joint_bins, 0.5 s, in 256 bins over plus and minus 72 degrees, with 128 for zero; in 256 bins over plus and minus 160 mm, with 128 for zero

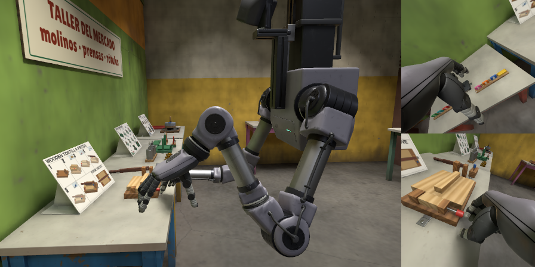R joints 18 3 74 -35 -74 101, 568 -404 48, 37 0 -93, 0 -100 0, 27, tips 15 26 124, 22 68 125, 5 68 125, -11 40 66, -27 38 59. L joints 21 16 135 17 -115 13, 464 308 302, 4 -1 -100, -100 0 -4, 96, tips 15 12 123, 26 -106 124, 5 -106 125, -16 -106 122, -40 -102 103. Torso joints 518. Base. Camera 409 882 566, -4 -99 -17, -100 4 -1

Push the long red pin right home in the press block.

130 128 125 128 129 129 72 128 128 128 128 128 128 128 128 128 128 128 128 128 128 128 128 128 128 128 128 128 255 128 128 128 128 128 128 128 128 128 128 128 128 128 128 128 128 128 128 128
